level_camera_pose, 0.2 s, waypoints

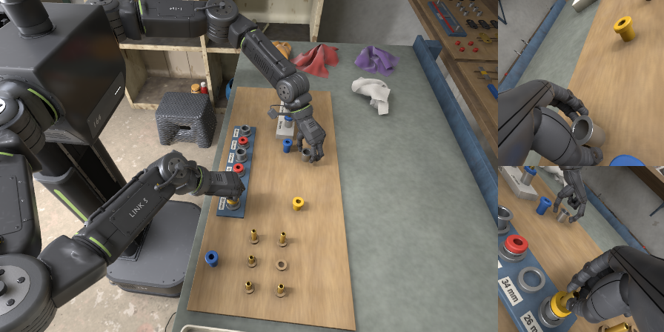R -56 598 383, 13 99 8, 95 -15 26, 3, tips 13 31 104, 22 48 106, 6 46 105, -9 36 47, -19 35 43. L 162 641 550, 2 100 -3, -60 3 80, 40, tips 13 -13 105, 20 -65 106, 5 -66 105, -8 -34 56, -17 -32 50. Base. Camera 1539, -2 79 62, 100 2 0
R486650346513599508595485526003t500500500i500500500m500500500r500500500l500500500 L540660388502600497440503580040t500500500i500500500m500500500r500500500l500500500 B500500500

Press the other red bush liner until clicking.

R486651346513599508595485526000t505512496i496488495m500499500 Lt500501500i500499500m500499500r500500501
